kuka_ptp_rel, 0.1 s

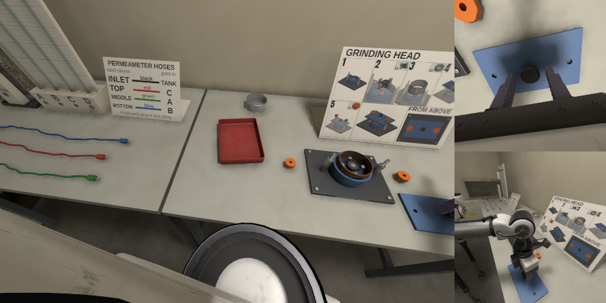R joints 96 99 -89 79 98 -93 -27, 569 -498 42, 0 0 -100, 17 -99 0, 50. Torso joints 505. Base. Camera 242 22 490, 59 18 -78, 29 -96 0

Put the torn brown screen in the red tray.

PTP_REL {A1 -0.22, A2 1.67, A3 1.00, A4 -0.84, A5 1.37, A6 -1.42, A7 -5.24}
